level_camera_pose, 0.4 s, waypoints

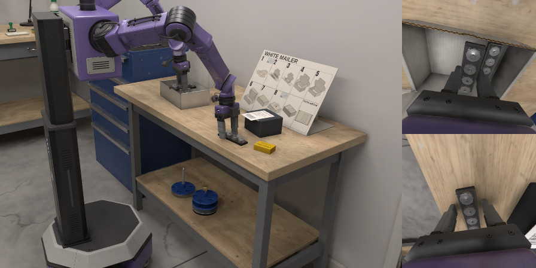R 125 652 1496, 9 99 -11, 75 0 66, 58. L -78 590 1956, 11 99 7, -49 0 87, 38. Base. Camera 670, 1 40 92, 100 -2 0
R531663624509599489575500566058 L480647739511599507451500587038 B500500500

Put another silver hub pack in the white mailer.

L480661741512599507451500587000
